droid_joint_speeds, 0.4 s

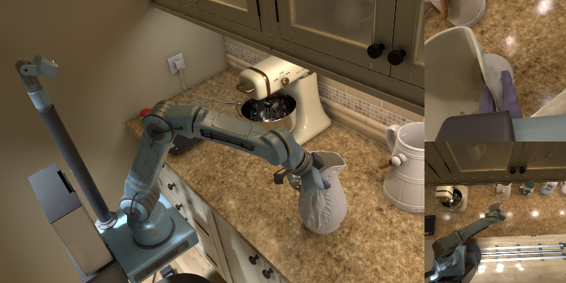R joints 53 25 -6 79 12 52 -50, 448 -502 223, 51 -32 -80, -56 -83 -2, 9. Torso joints 462. Base. Camera -129 -1070 1036, 35 71 -61, 80 -56 -20

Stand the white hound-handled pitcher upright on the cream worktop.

[-0.02, 0.00, -0.02, -0.06, -0.04, 0.07, 0.05, 1.00, 0.000, 0.000, 0.000, 0.000]
